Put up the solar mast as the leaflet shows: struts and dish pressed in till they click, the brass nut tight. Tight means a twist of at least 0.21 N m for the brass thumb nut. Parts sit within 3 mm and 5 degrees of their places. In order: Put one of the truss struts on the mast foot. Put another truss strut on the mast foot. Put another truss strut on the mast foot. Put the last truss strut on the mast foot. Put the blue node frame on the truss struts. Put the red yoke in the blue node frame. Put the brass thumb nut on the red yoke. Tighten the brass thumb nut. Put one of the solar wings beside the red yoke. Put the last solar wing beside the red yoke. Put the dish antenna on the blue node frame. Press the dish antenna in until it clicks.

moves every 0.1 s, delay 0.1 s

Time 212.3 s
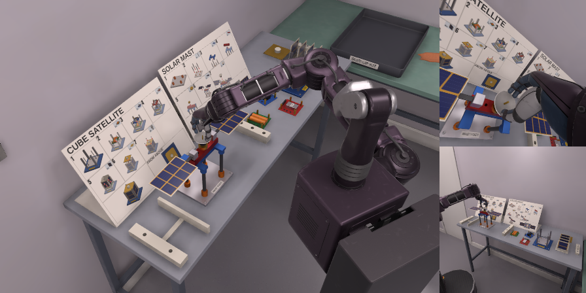C546 R488714477500600500440500580029t513518604i520561606m506559605r492534555l482533550e567654475

Rt500503500i500497500
Ri499498499m500498499
Rt500507499i499496499m499496499r500500498l500500499
Rt500501500i500499500m500499500r499500500l501500500
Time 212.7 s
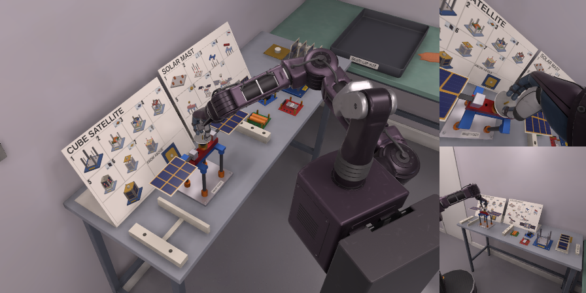C546 R488714477500600500440500580019t513523605i520554605m506555605r492534555l482533550e567654475

Rt500504499i500498500m500497500r500500499l500500499
R500502499t500499500i500502500m500501500r500500501l500500501
R500505499i500502500m500501500
R500509499
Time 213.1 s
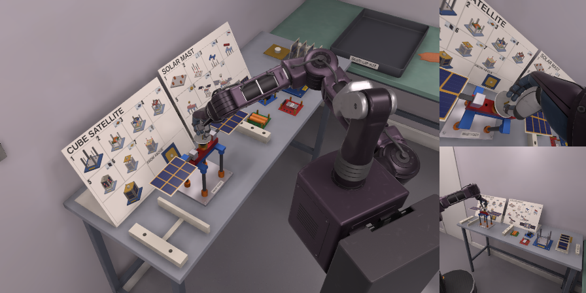C546 R488715477500600500440500580014t513526604i520553605m505553605r492533555l482533550e567654475

R500510498
R500511498
R500514498500500500500t500499501
R499515499i500501500
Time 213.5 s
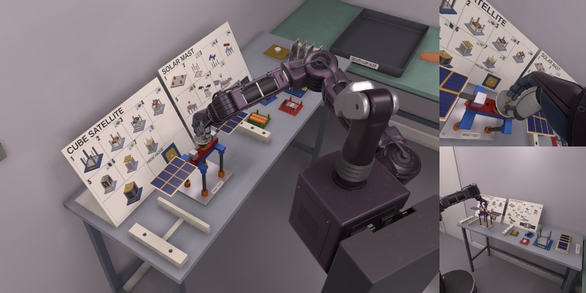C546 R488716477499600500440499580016t513526604i520554605m505554605r492533556l482533550e566655475

Rt500504500i500499500m500498500r500500499l500500499
Rt501508498i500496499m500496499r500500498l500500498
R499515500t501509497i499494498m500495498r500500497l501500498
Ri499494499m500496499l501500498
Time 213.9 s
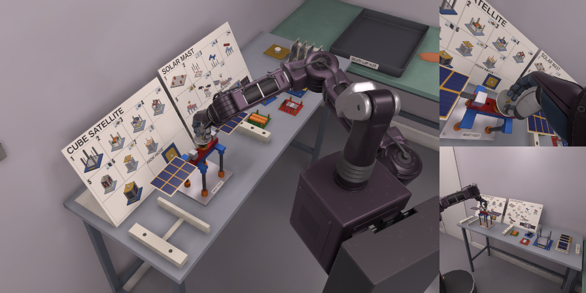C546 R488716476499600500440499580013t512527604i520555605m505552604r492533554l482533549e566656475

R499513501r500500498l501500498
R498507502r500500498l500500498
R499500500r500500498l500500498
R501496499t500501501i500500501m500501501r500500498l500500498
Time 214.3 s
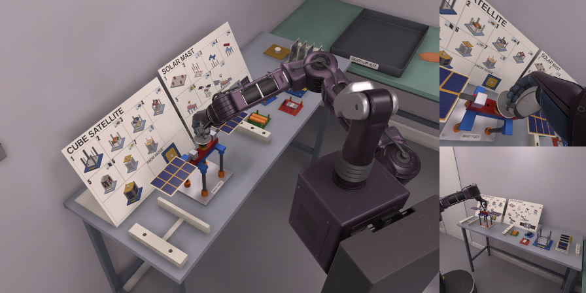C546 R488717477499600500440499580003t513533602i519550603m505548603r492533551l482533546e566656475

R501493499t500499501i501501501m500502501r500500498
R500493499t500498502r500501499l500501499
R500494499t500491502i501504501m500505501r500501505l500500505
Rr500500506
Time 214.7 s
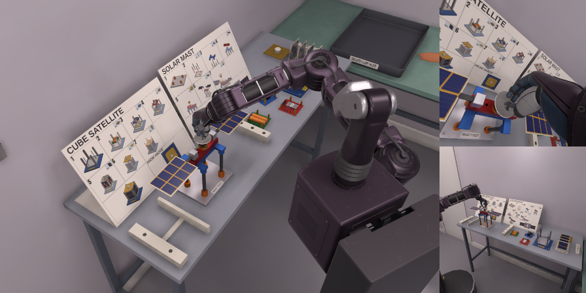C546 R488715477500600500440500580006t513531603i520551605m505550604r492534550l482534545e567655475

Rt500495501
hold
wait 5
Rt500489500i500511500m500511500
Rt500477500i500523500m500523500
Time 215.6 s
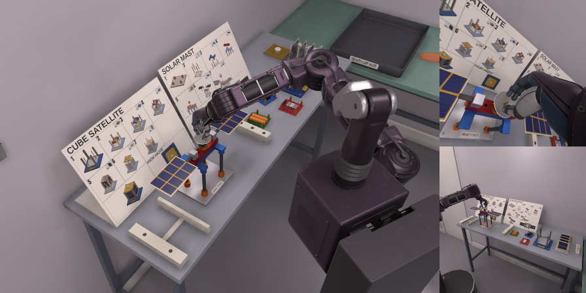C546 R488714477500600500440500580016t513525605i520554605m505554605r492533555l482533550e567655475

Rt500477500i500522500m500522500
hold
hold
hold
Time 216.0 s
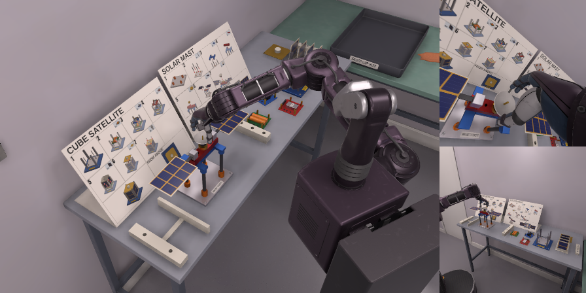C546 R488714477500600500440500580063t513502605i520578606m505578605r492533555l482533550e567655475

R500504499
R500512499
R500517499
R500517499e497507500
